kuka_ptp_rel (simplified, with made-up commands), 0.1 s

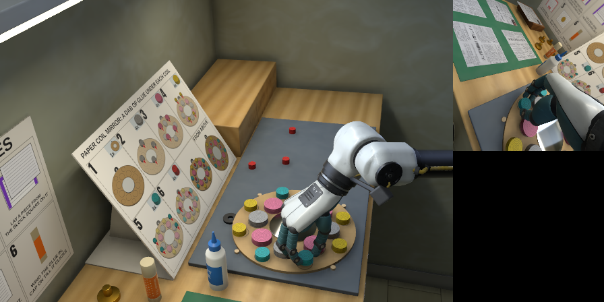R joints -14 13 116 16 -65 -5, 370 -261 42, 0 0 -100, 98 18 0, 21, tips 15 29 125, 23 65 125, 6 64 125, -10 42 56, -22 42 51. Torso joints 435. Base. Camera 553 383 684, -7 -85 -53, -99 12 -7

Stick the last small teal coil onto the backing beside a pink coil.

PTP_REL {A1 0.05, A2 -0.03, A3 -0.32, A4 0.02, A5 0.26, A6 -0.10}
GRIP(6.6)
